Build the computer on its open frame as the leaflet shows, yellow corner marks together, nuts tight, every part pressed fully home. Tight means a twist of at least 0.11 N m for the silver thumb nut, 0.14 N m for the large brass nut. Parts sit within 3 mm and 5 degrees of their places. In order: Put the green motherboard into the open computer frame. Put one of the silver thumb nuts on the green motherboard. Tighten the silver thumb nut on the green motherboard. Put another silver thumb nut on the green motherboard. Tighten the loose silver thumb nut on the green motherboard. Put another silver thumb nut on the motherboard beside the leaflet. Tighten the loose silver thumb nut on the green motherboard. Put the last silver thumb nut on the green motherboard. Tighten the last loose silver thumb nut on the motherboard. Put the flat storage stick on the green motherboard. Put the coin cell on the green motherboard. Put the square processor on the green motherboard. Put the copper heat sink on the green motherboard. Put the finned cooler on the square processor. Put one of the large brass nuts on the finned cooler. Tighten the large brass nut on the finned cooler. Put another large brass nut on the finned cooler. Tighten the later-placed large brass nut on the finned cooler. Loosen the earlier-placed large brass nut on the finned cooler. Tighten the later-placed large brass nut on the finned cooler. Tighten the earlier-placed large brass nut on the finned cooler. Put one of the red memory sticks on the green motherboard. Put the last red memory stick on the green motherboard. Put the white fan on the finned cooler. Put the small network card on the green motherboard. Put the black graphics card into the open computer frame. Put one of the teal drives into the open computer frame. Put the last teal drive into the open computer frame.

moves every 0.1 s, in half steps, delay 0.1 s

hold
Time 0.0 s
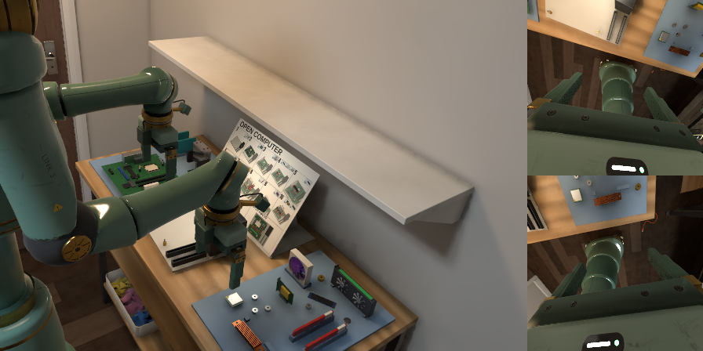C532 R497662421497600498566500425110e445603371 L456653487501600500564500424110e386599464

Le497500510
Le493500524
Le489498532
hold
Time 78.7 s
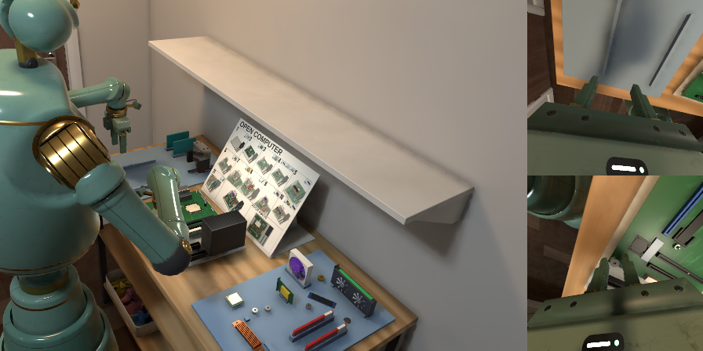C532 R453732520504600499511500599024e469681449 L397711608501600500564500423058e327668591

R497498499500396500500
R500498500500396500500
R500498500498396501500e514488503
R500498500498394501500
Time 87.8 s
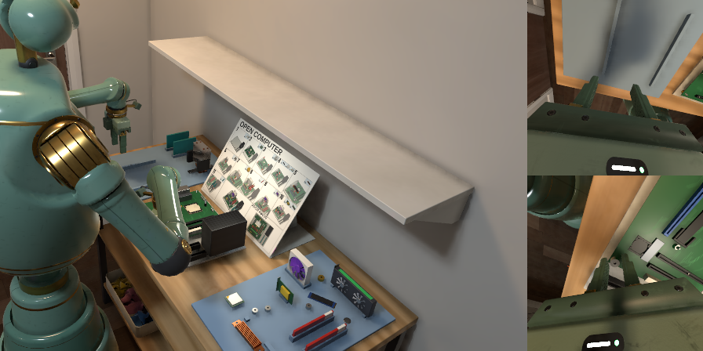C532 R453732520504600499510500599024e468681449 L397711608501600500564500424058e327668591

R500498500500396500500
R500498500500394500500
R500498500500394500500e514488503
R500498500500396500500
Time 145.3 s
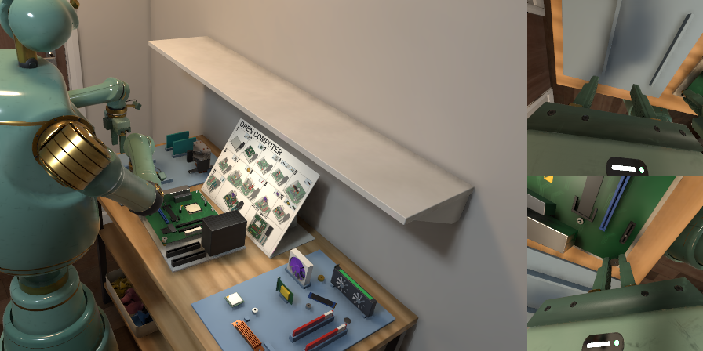C532 R424732560497600501477500403015e444674492 L397711608501600500564500424058e327668591

hold
R500500500
hold
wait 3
R499498498502478499500
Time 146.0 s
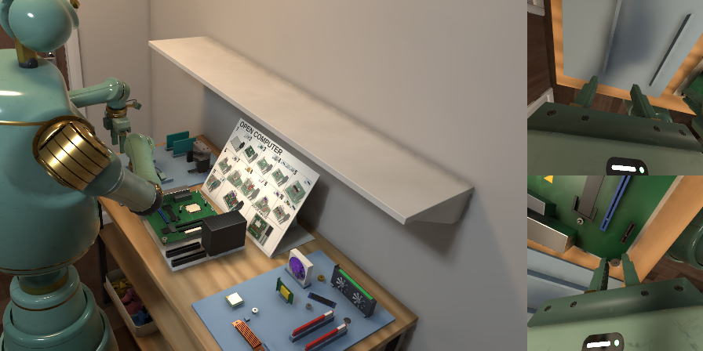C532 R424732560496600501477500403024e444674492 L397711608501600500564500424058e327668591

R499498498502452499500
R500500500500424500500e517486506
R500500500500404500500
R501498497500396500500
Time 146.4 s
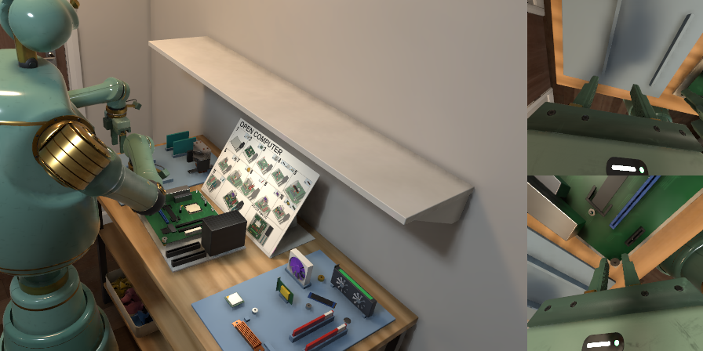C532 R425732560497600501511501401024e447673492 L397711608501600500564500423058e327668591

R499498498500394500500
R499498498500394500500
R499500498499394498500
R500500500500394500500
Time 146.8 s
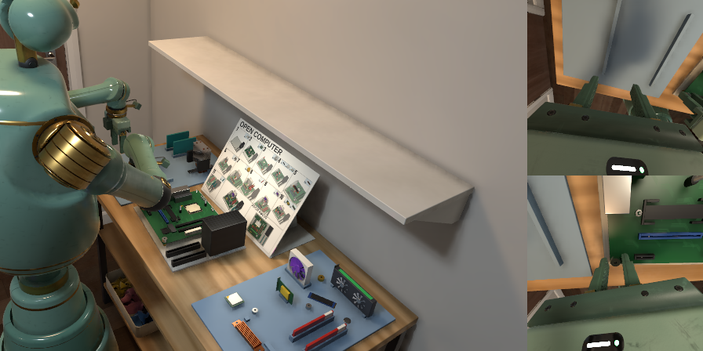C532 R426732560498600498579501439024e450670493 L397711608501600500564500424058e327668591

R502500499498394501500
R502498499500394500500
R500498500500394500500
R499500498499392498500
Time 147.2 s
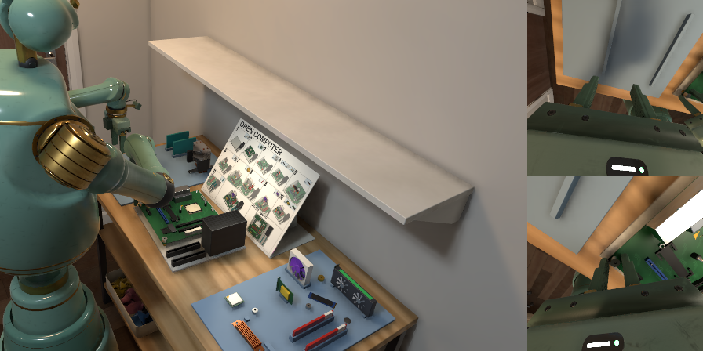C532 R426732561500600497599500515024e452668494 L397711608501600500564500424058e327668591

R500500500500394500500
R502498499500394500500
R502498499500394500500
R500500500500394500500
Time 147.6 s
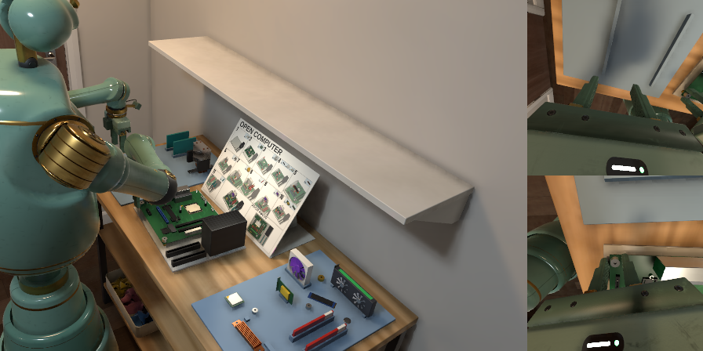C532 R426732562503600498556500583024e453667495 L397711608501600500564500424058e327668591

R501500502500394500500
R500498500502394499500
R499498498502394499500
R500498500500394500500
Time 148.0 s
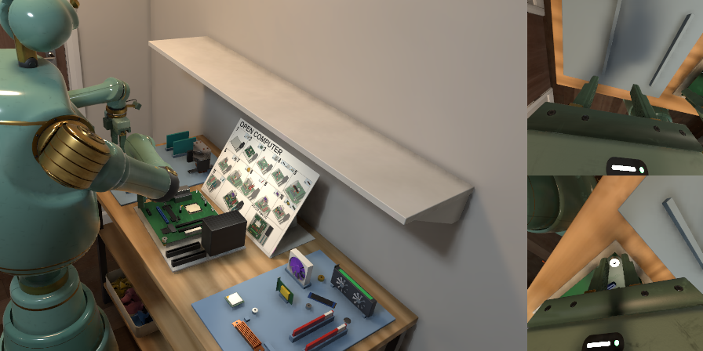C532 R425732562503600501479500598024e454665496 L397711609501600500564500424058e327668591

R500498500500394500500
R500500500500392500500
R500500500500392500500
R497498499500394500500
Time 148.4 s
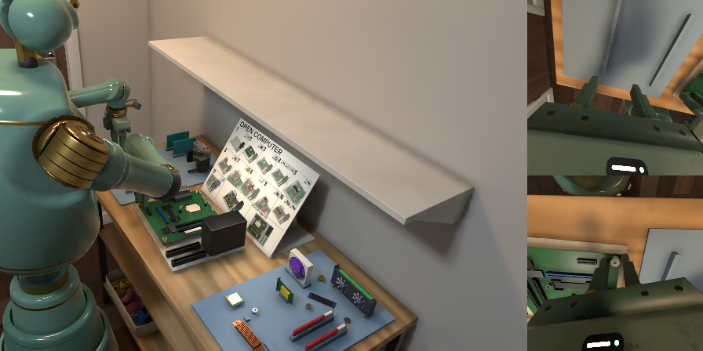C532 R425732562502600503414500551024e455664496 L397711608501600500564500424058e327668591

R497498499502394499500
R498498501502394499500
R500498500500398500500
R499498498500416500500
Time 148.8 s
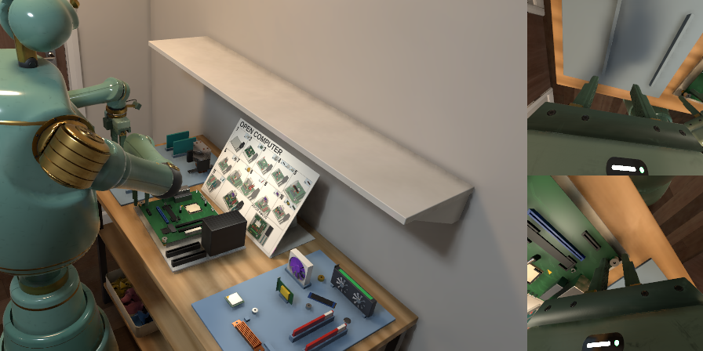C532 R424731561499600504404500473024e456663497 L397711608501600500564500424058e327668591

R499500498500440500500
R500500500500468500500
hold
hold
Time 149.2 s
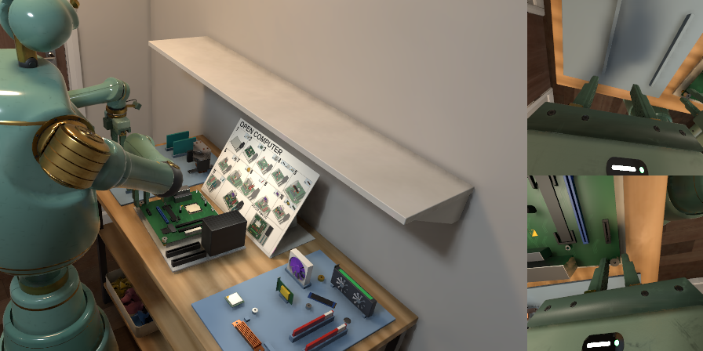C532 R424731561498600503427500432024e456662497 L397711608501600500564500424058e327668591

R499500498500500500476
hold
hold
hold
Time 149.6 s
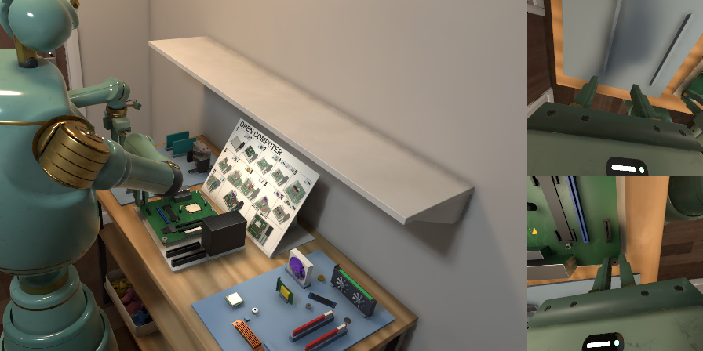C532 R424731561498600503427501432015e456662497 L397711608501600500564500424058e327668591

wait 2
R499500498500504500500
R499498498500524500500e503494503
R499498498500548500500
R499500498500576500500
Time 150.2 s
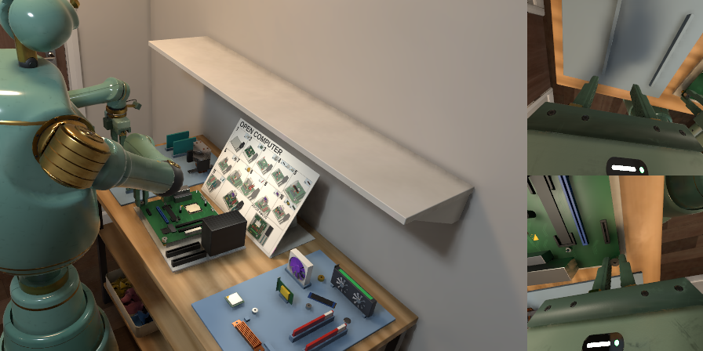C532 R424731561498600504419501441015e456662497 L397711609501600500564500423058e327668591

R499500498500596500500
R499500498500606500500
R500498500501608502500
R500498500501608502500
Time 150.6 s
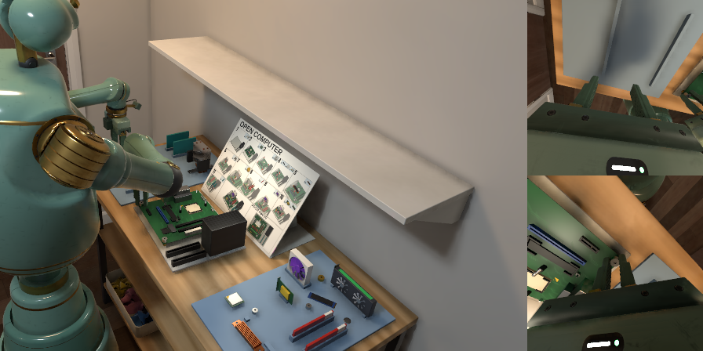C532 R424731562501600504400501509016e456662497 L397711608501600500564500423058e327668591

R500500500500606500500
R500500500500606500500
R500500500500606500500
R499500498500608500500
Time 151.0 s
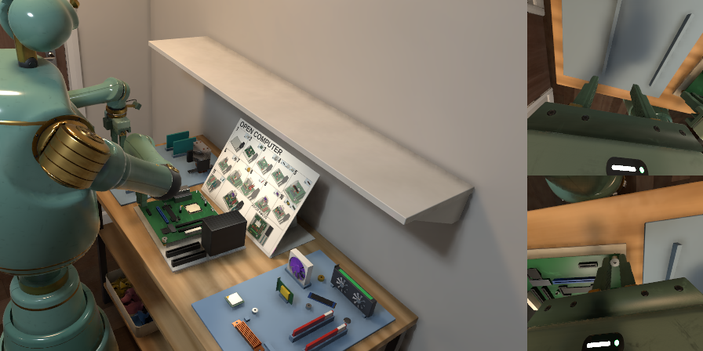C532 R425731562503600503438500578016e455664496 L397711608501600500564500423058e327668591

R499500498500608500500
R499500498501608502500
R499500498501606502500
R499500498500606500500e497502499
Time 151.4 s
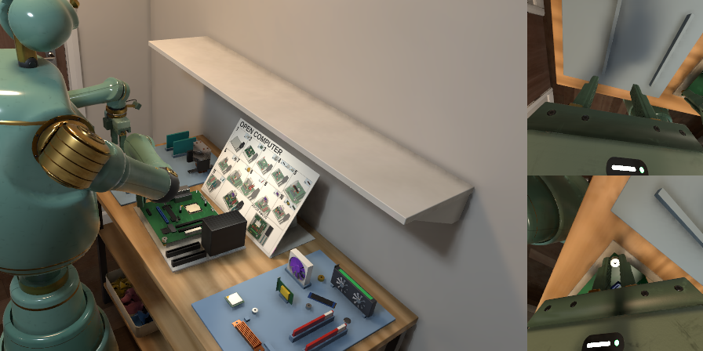C532 R426731562503600500515500599016e454665495 L397711608501600500564500424058e327668591

R499500498498608501500
R499500498498608501500
R499500498500606500500
R499500498500606500500
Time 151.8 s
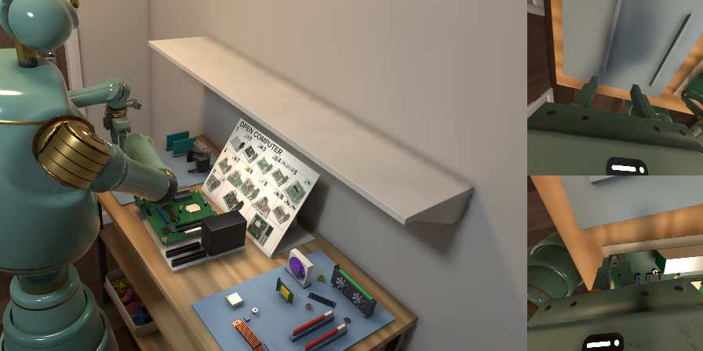C532 R426731561502600497582500557016e453666495 L397711608501600500564500424058e327668591

R497500499500608500500
R497500499500608500500
R497500499501606502500
R498500501501606502500
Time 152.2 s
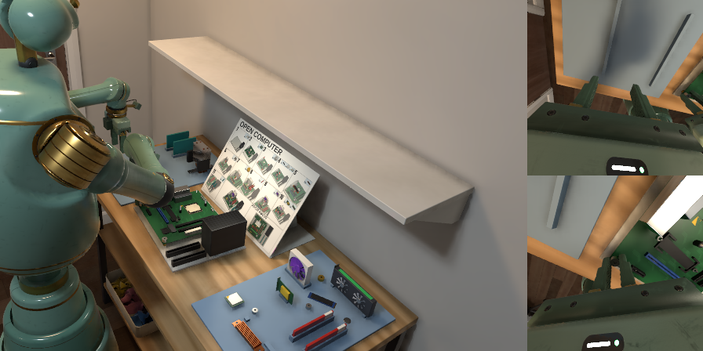C532 R426732560500600497598500480016e451669494 L397711608501600500564500423058e327668591

R498500501501608502500
R499500498500608500500e494508496
R499500498500606500500
R500500500500606500500
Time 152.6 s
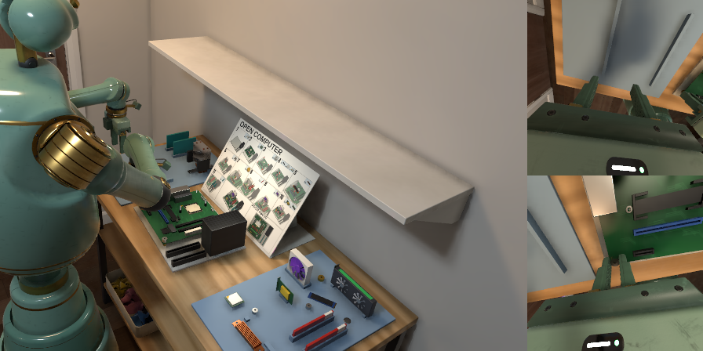C532 R425732560497600498552500415016e449671493 L397711608501600500564500424058e327668591

R500500500500604500500
R500500500502584499500
R500502500502560499500
R502500499500534500500
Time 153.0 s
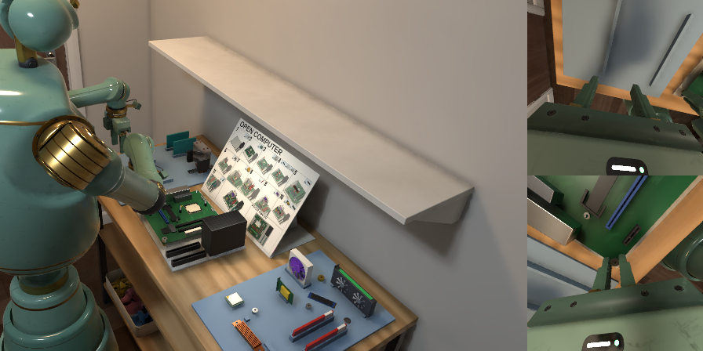C532 R424732560497600501487501401015e446673492 L397711608501600500564500424058e327668591

hold
R500500500500502500500
hold
hold
R500500500500500500514
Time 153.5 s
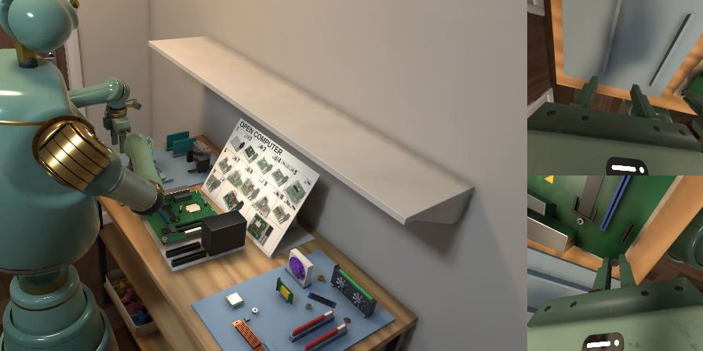C532 R424732560497600501477500403015e445674492 L397711608501600500564500423058e327668591

R500500500500500500509
R500500500
hold
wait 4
R499500498500480500500
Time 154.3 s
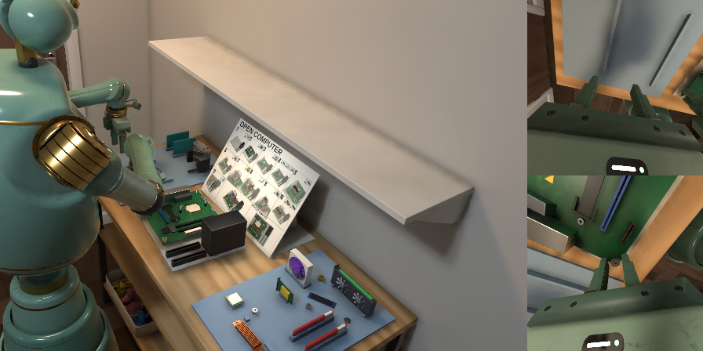C532 R425732560497600501477500403024e445674492 L397711608501600500564500424058e327668591

R499500498500456500500
R497498499500430500500
R497498499500410500500e517488506
R500500500500402500500
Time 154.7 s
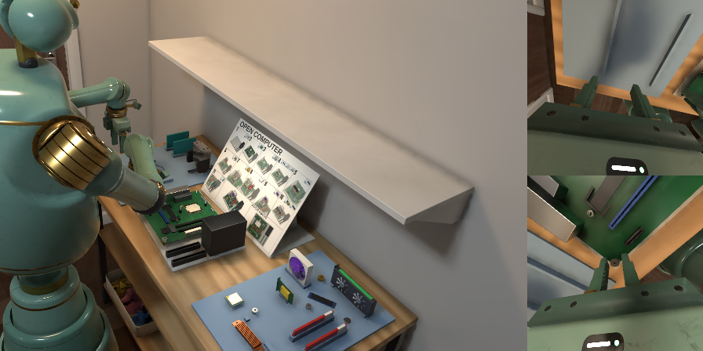C532 R425732560496600500509500400024e446673492 L397711608501600500564500424058e327668591

R502500499500402500500
R502498499500402500500
R499498498500402500500
R500498500500400500500
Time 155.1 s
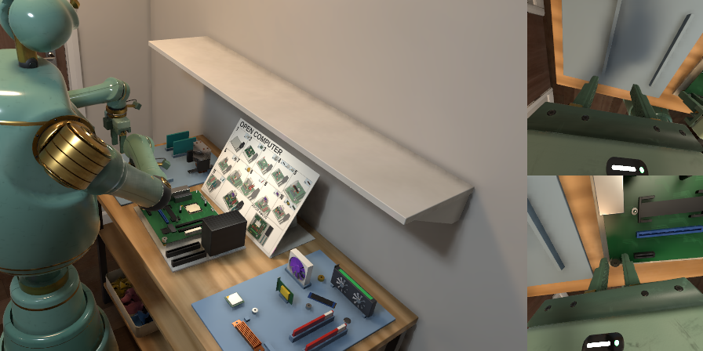C532 R426732560498600498574500433024e450670493 L397711608501600500564500423058e327668591

R502500499500400500500
R502500499500402500500
R500498500500406500500
R499498498500422500500
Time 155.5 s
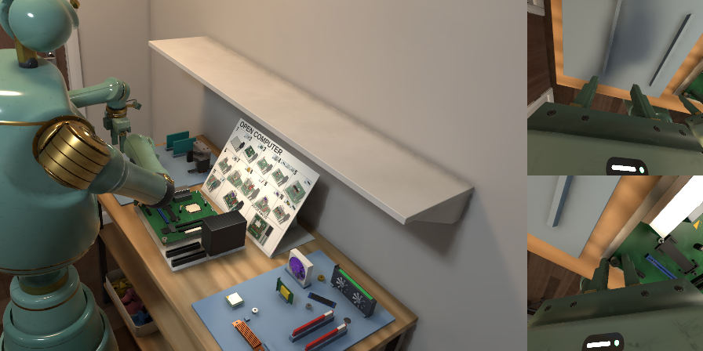C532 R426732561500600497600500502024e452669494 L397711608501600500564500424058e327668591

R501498497500444500500
R502500499500470500500
hold
hold
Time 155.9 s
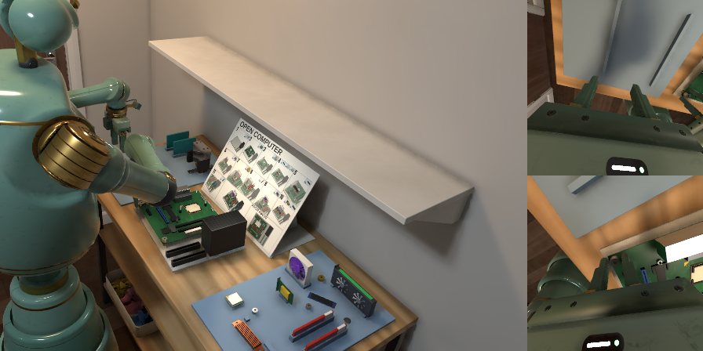C532 R426732561501600497589500545024e453668494 L397711608501600500564500424058e327668591

R500498500500500500476
hold
hold
hold
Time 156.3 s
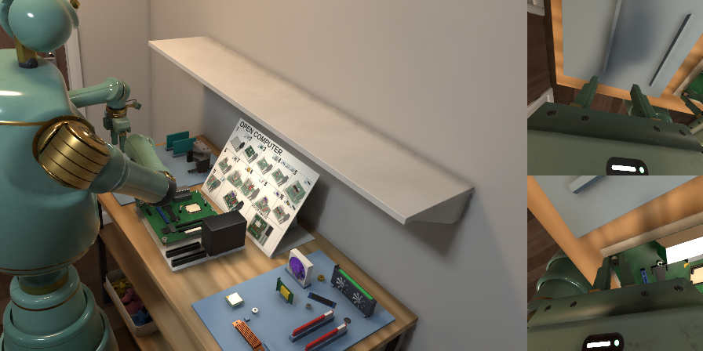C532 R426732561501600497589501545015e453668494 L397711608501600500564500424058e327668591

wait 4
R500498500500522500500
R499498498500546500500
R499498498500570500500e500500500
R499496498500588500500
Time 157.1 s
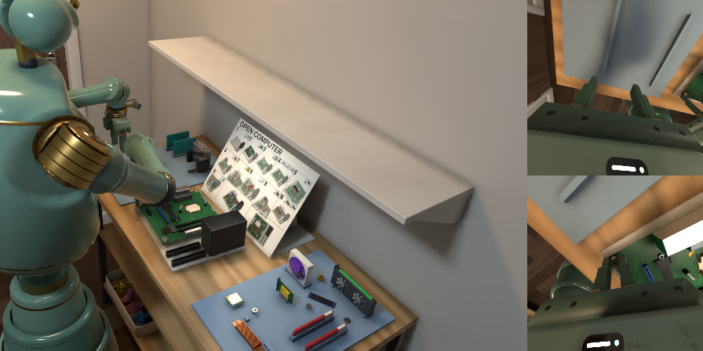C532 R426732561500600497597500523015e452668494 L397711608501600500564500423058e327668591

R500496500500596500500
R500496500500600500500
R500496500500602500500
R498496501500600500500
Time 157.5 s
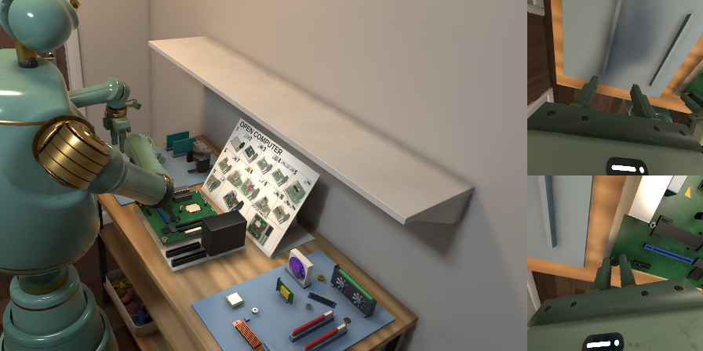C532 R426731560498600497587500452015e451669494 L397711609501600500564500424058e327668591

R500496500500598500500
R498498501500600500500
R498498501500600500500
R497498499503596501500
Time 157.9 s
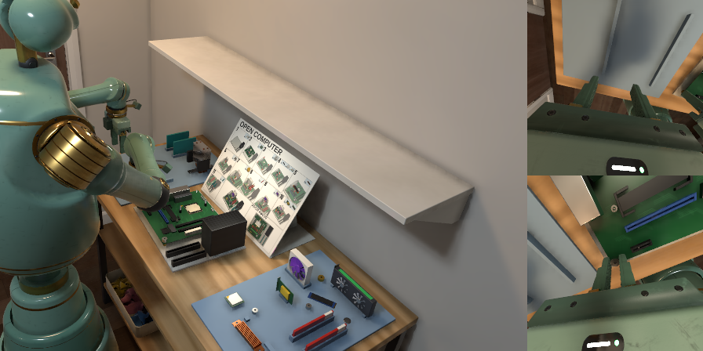C532 R425731560497600499530500405015e448671493 L397711608501600500564500423058e327668591

R498498501502578499500
R500500500500556500500e496502500
R500500500500530500500
R500500500500510500500
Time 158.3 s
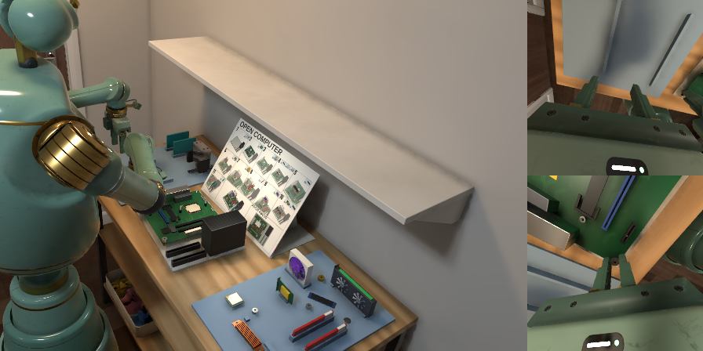C532 R424731560497600501479500402015e446673492 L397711608501600500564500423058e327668591

hold
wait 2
R500498500500500500515
R500494500500500500511
R500478500
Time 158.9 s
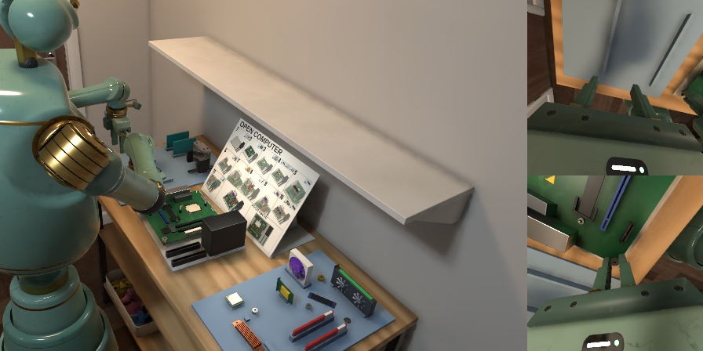C532 R424731560497600501477500403025e446673492 L397711608501600500564500424058e327668591

R504464499500498500500
R510472487500486500500
R515490477500472500500
R514498471500464500500
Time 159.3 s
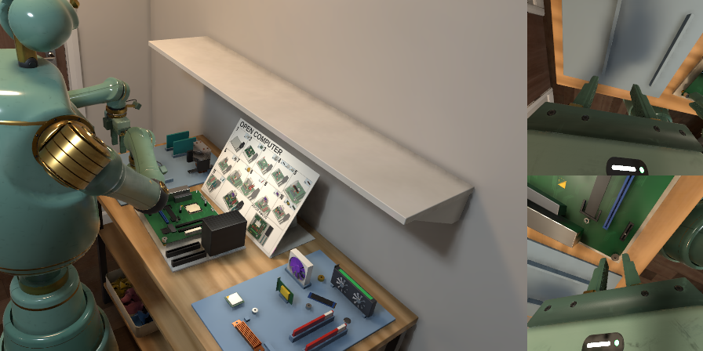C532 R425726559497600501482501402026e448673491 L397711609501600500564500423058e327668591

R514498471500462500500
R514498471498462501500
R517498472498464501500
R517498472498464501500
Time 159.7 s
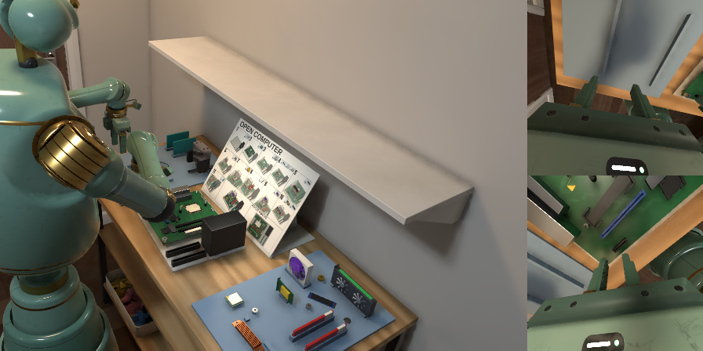C532 R429725553496600500510501401026e454674486 L397711608501600500564500424058e327668591

R517498472500464500500
R516498474500464500500
R516498474497464499500
R515498473497464499500
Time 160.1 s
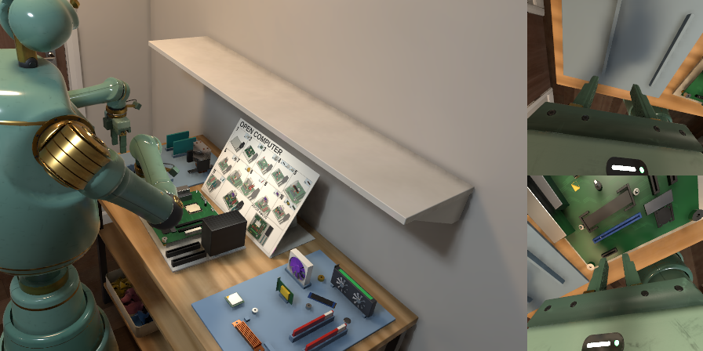C532 R433725547496600499537501407026e459675481 L397711608501600500564500423058e327668591

R516498470500464500500
R519498471500464500500
R517498472498464501500
R516500474498466501500
